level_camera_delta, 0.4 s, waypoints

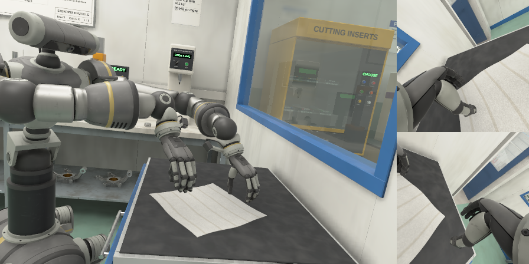R -15 260 649, 0 100 -1, 65 -1 -76, 52, tips 13 8 105, 18 73 106, 3 73 105, -10 72 102, -23 72 92. L 158 326 767, 0 100 -1, -69 1 72, 52, tips 13 -7 105, 18 -72 105, 3 -72 106, -10 -72 102, -23 -74 92. Camera 383, 2 20 98, 99 -12 0

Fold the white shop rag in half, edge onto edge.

R552569492499509499496t500501500i500497500m500497500r500499500l500499500 L550516497500514499497t500498500i500502500m500502500r500502500l500501500
